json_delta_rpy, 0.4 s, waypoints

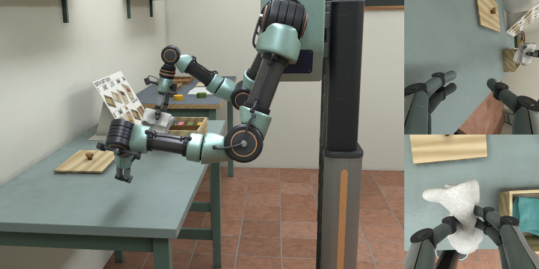R 525 -306 176, 23 1 -97, -1 -100 -2, 14, tips 0 -23 146, 12 8 147, -12 8 146. L 521 141 111, 15 -79 -60, -21 -61 76, 50, tips 0 34 146, 12 -33 147, -12 -33 147. Base. Camera 110 1551 563, 13 -96 -24, -99 -13 -2

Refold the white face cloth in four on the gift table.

{"right": {"position": {"x": 8.0, "y": 102.1, "z": -58.5}, "rotation": {"roll": 5.1, "pitch": 5.8, "yaw": 0.8}, "grip": 0.00, "thumb": {"thumb_x": 0.0, "thumb_y": 22.8, "thumb_z": -9.3}, "index": {"index_x": 0.0, "index_y": -16.7, "index_z": -7.8}, "middle": {"middle_x": 0.0, "middle_y": -15.8, "middle_z": -7.4}}, "left": {"position": {"x": 0.1, "y": 0.4, "z": -0.1}, "thumb": {"thumb_x": 0.0, "thumb_y": 0.7, "thumb_z": 0.0}, "index": {"index_x": 0.0, "index_y": 0.4, "index_z": -0.1}, "middle": {"middle_x": 0.0, "middle_y": 0.4, "middle_z": -0.1}}, "base": {"forward": -0.1, "left": 0.2, "turn_left": 0.0}}
